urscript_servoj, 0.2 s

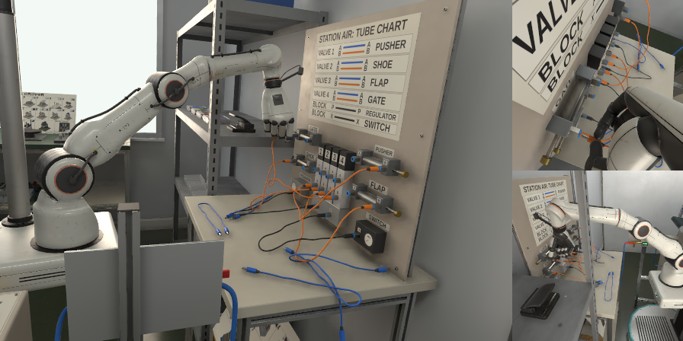R joints -13 45 33 -53 118 82, 795 139 1114, 34 40 -85, -20 -85 -48, 0, tips 26 53 155, 27 78 157, 10 64 89, -14 62 79, -31 60 72. Torso joints 463. Base. Camera 74 -988 1311, 46 85 -24, 88 -46 8
servoj([-0.2344, 0.7902, 0.5710, -0.9216, 2.0620, 1.4372])
rq_move(255)
set_thumb([0.026, 0.053, 0.155])
set_index([0.027, 0.078, 0.157])
set_middle([0.010, 0.064, 0.089])
set_ring([-0.014, 0.062, 0.079])
set_little([-0.031, 0.060, 0.072])
set_torso([0.463])
set_base([0.000, 0.000, 0.0000])

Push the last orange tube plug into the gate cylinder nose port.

servoj([-0.2340, 0.7913, 0.5665, -0.9245, 2.0670, 1.4334])
set_thumb([0.028, 0.063, 0.150])
set_index([0.028, 0.070, 0.153])
set_middle([0.010, 0.064, 0.088])
set_ring([-0.014, 0.062, 0.078])
set_little([-0.031, 0.060, 0.071])
set_base([0.000, 0.000, 0.0001])
